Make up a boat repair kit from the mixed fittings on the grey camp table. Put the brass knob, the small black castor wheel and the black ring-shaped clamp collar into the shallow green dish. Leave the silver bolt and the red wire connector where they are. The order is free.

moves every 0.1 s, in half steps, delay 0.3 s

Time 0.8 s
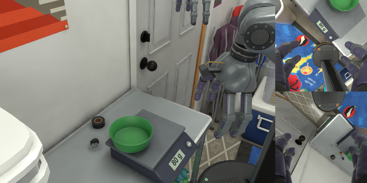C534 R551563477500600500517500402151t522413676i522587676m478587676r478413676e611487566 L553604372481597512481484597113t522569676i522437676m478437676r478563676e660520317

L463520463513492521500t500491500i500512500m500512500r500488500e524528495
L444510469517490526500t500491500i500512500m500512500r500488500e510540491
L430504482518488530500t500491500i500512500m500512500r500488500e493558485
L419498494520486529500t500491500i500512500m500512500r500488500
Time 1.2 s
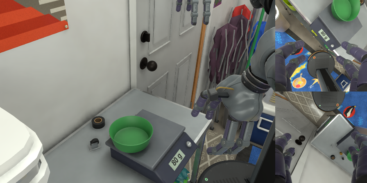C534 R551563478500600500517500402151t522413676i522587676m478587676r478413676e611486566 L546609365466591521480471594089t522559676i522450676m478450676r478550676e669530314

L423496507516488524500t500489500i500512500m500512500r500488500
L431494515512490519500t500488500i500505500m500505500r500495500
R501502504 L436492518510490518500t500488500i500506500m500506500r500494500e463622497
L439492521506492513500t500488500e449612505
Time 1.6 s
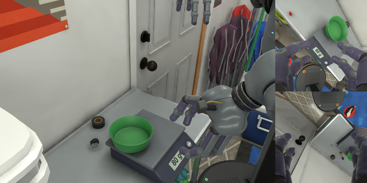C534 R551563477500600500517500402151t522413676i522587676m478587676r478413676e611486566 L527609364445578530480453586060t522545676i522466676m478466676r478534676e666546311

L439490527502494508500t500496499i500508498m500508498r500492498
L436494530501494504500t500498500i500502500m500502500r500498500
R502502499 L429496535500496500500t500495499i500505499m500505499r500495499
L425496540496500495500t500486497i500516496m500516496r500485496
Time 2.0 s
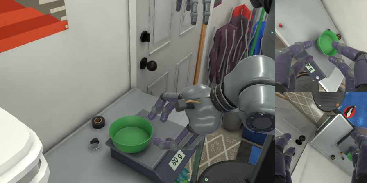C534 R551563478500600500517500402151t522413676i522587676m478587676r478413676e611486566 L512607369438572530480448583042t522533676i522472675m478472675r478528675e656570312

L419498544491502490500t500499500i500501500m500501500r500499500
L417504549487504485500t500502501i500494501m500494501r500506501
L414510554485504479500
L413518556482504474500i500494501m500494501r500506501
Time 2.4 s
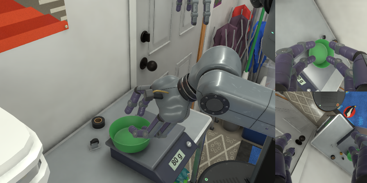C534 R551563478500600500517500402151t522413676i522587676m478587676r478413676e612486566 L494606377442577528478452585028t522527675i522479674m478479674r478521674e632586320

L415530556481506472500
L420544554482506474500e374462594
L429556549482504476500
L440566542483504478500
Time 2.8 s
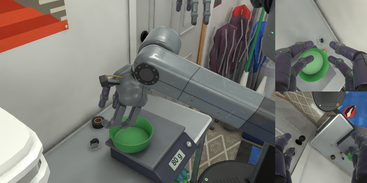C534 R551563478500600500517500402151t522413676i522587676m478587676r478413676e612486566 L475612390460590520474468591040t522530676i522471676m478471676r478529676e601585337

L454578533486502481500
L469584522490500487500
L482582510493500492500
L494564500
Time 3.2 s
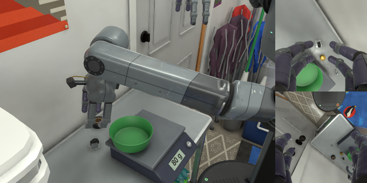C534 R550564479500600500517500402151t522413676i522587676m478587676r478413676e612486566 L463625398475596511473482595040t522530676i522471676m478471676r478529676e582578357

L502544493500500500500
L508522491
hold
hold
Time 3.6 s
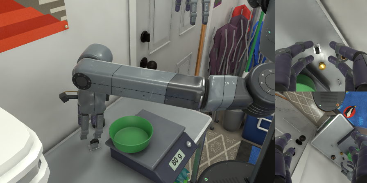C534 R551564478500600500517500402151t522413676i522587676m478587676r478413676e612485565 L460640400480598508473487595040t522530676i522471676m478471676r478529676e578579365

hold
hold
hold
L500504506
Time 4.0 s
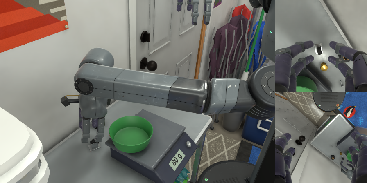C534 R552563477499600500517500402151t522413676i522587676m478587676r478413676e612486566 L461640399480598508472486595040t522530676i522471676m478471676r478529676e578579366

hold
hold
hold
hold
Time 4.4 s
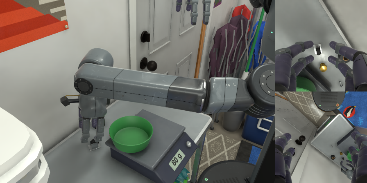C534 R550564478500600500517500402151t522413676i522587676m478587676r478413676e612486566 L460641401480598508473487595040t522530676i522471676m478471676r478529676e578579367

L506502494
L503522491
L500542487t500496500i500504500m500504500r500496500
L499546490t500495500
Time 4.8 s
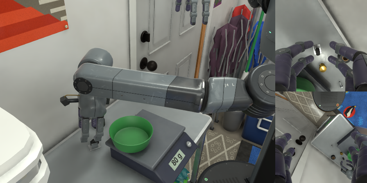C534 R551563478500600500517500402151t522413676i522587676m478587676r478413676e612486565 L460641400480598508472486595040t522530676i522471676m478471676r478529676e579579366

L498540494t500495500i500505500m500505500r500496500
L500530500t500495500i500504500m500504500r500496500
L501522504t500495500i500504500m500504500r500496500
L503512501t500495500i500504500m500504500r500496500
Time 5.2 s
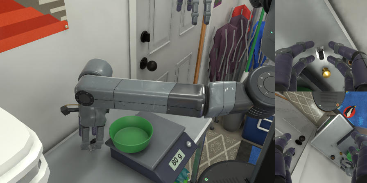C534 R551563477500600500517500402151t522413676i522587676m478587676r478413676e612486566 L459650398480598508472486595031t522525676i522475676m478475676r478525676e578581368

L503506497t500495500i500504500m500504500r500496500
Lt500495500i500504500m500504500r500496500
Lt500495500i500504500m500504500r500496500
Lt500495500i500504500m500505500r500496500
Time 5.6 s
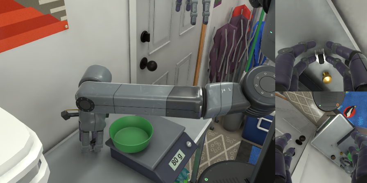C534 R550564479500600500517500402151t522413676i522587676m478587676r478413676e612486566 L459653399480598508472487595021t522519676i522479676m478479676r478521676e578582369

Lt500495500i500504500m500501500r500501500
Lt500495500i500504500m500499500r500501500
Lt500495500i500505500m500499500
L503500501t500495500i500505500
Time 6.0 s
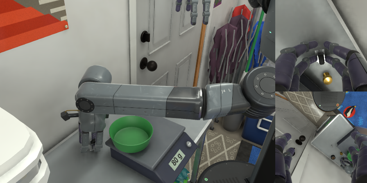C534 R551563478500600500517500402151t522413676i522587676m478587676r478413676e612486565 L459653398480598508472486595010t522513676i522484676m478482676r478519676e578582369

Lt500496500i500505500
Li500505500
Li500505500
Lt500498499i500502499m500503499r500497499
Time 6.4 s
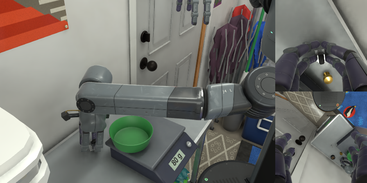C534 R551563478500600500517500402151t522413676i522587676m478587676r478413676e612486566 L459653398480598508472486595000t522507676i522489676m478481676r478520676e578582369

Lt500493497i500508496m500509497r500491497
Lt500488495i500514493m500516494r500484494
Lt500486493i500520490m500521491r500480492
hold
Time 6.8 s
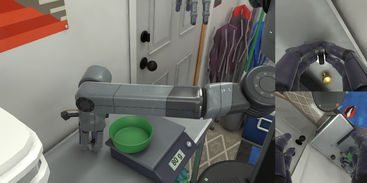C534 R551564478500600500517500402151t522413676i522587676m478587676r478413676e612486566 L459653399480598508472487595000t522506676i522491676m478482676r478519676e578582369

hold
Li500519491m500519492
hold
L504500499
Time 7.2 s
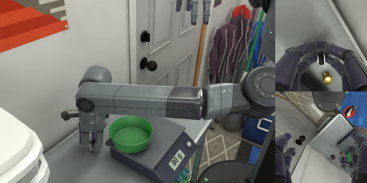C534 R551563478500600500517500402151t522413676i522587676m478587676r478413676e612486565 L459653398480598508472486595000t522505675i522491675m478483675r478517675e578582369

L506498498
L507498496
hold
hold
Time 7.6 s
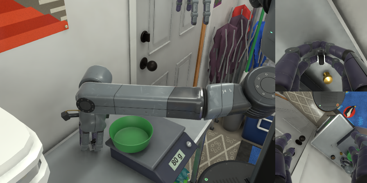C534 R551563478500600500517500402151t522413676i522587676m478587676r478413676e612486566 L459653398480598508472486595000t522505675i522491675m478483675r478517675e578582369

hold
L510470497
L513440496500498500500
L517416495497490497500
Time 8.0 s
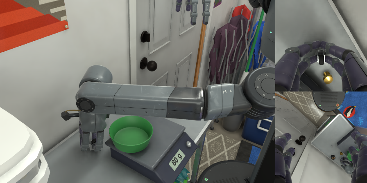C534 R551564478500600500517500402151t522413676i522587676m478587676r478413676e612486566 L459652398480598508472487595000t522505675i522491675m478483675r478517675e579582368

L520406496494484494500
L525400494494480494500e485460507
L533406492495478491500e489464504
L550422493495476489500
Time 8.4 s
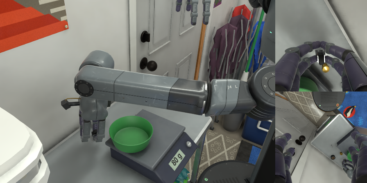C534 R551563478500600500517500402151t522413676i522587676m478587676r478413676e612486566 L462636397481598504466489593000t522505675i522491675m478483675r478517675e579577363

L567440492493476490500
L584466493495478491500
L596490491497478490500
L597506489498478492500
